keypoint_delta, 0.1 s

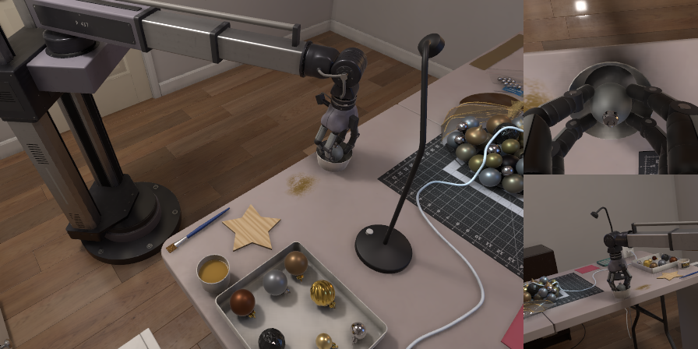R 192 656 752, 0 100 0, 81 0 58, 33, tips 19 -25 146, 18 25 146, -18 24 146, -18 -24 146. Camera 701, -1 71 71, 100 1 0

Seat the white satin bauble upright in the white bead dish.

R500499500512500509488500491t500501500i500498500m500498500r500502500
